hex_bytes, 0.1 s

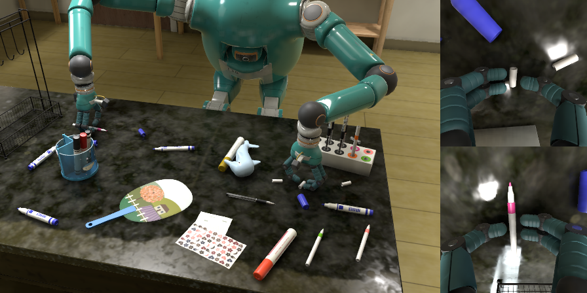R -442 822 1302, 0 100 0, -29 0 -96, 18, tips 0 -18 129, 12 17 131, -12 17 131. L 241 821 998, 0 100 0, -81 0 58, 18, tips 0 18 130, 12 -17 130, -12 -17 130. Base. Camera 1277, 0 57 82, 100 0 0

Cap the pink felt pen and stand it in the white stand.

80380581E800800800DE680081B7FF8007E17FF8007DE7FF7FE7FD823800800800DEA8007E680080081A80180081A801800800800
